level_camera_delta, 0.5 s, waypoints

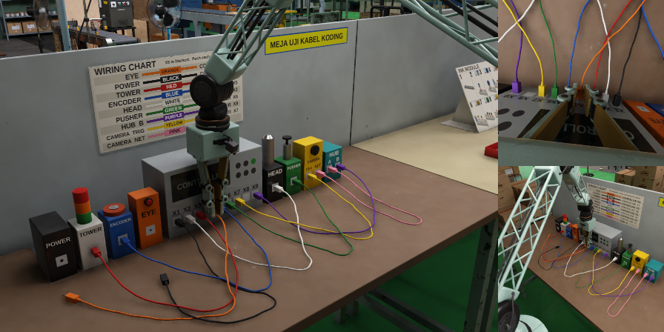R -106 617 1242, -3 100 3, -79 0 -61, 15. Base. Camera 1540, -1 37 93, 100 2 0

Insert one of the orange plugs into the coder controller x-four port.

R494500509501499500485 B500500500
